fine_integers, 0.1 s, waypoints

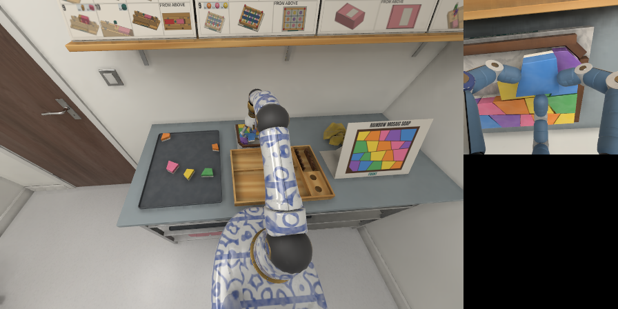R 663 -10 81, -1 0 -100, 56 83 0, 37, tips 0 -33 134, 25 15 133, -15 9 130. Base. Camera 15 146 745, 61 -4 -79, -6 -100 0
66265,-1032,8062,-9212,-29969,-5,3708,0,-3299,13411,2468,1500,13255,-1530,899,12990,0,0,0

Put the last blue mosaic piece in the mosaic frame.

66631,-1639,7718,-9404,-29977,40,2263,0,-2480,13088,1483,787,12691,-603,342,12305,-1,-34,0
